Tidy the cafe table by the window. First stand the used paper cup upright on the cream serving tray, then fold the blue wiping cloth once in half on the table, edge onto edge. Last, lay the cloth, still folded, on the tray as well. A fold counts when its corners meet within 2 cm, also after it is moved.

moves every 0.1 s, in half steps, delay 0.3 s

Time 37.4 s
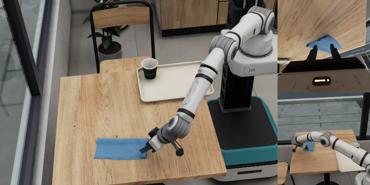C542 R487845548444578526444487418044e571767603

R490498508475528483500
R490500506475528483500
R490500506475528485500
R492500506475526485500
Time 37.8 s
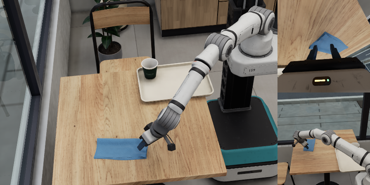C542 R486844549458588521427481434044e567766607

R490502506475526485500
R490504506475526483500
R490504506475528483500
R490504506475528485500
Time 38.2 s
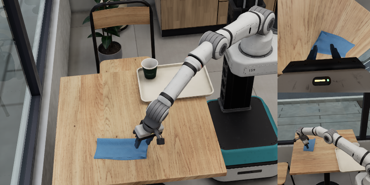C542 R484844550472595511414480453044e562766611

R491502504475528485500
R491502504475526485500
R489506503475526483500
R489506503475526483500
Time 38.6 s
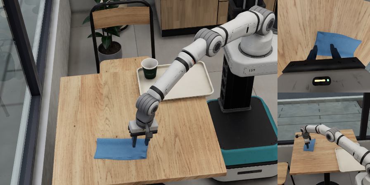C542 R482845551484599498405484475044e557766615

R489506503475528483500
R489504503475528485500
R493504504480522489500
hold
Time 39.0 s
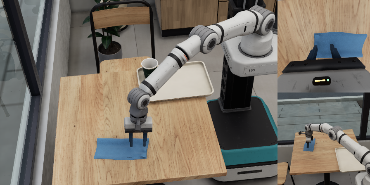C542 R480847552494598483400493496044e552765620

hold
R501498498
hold
R500500500
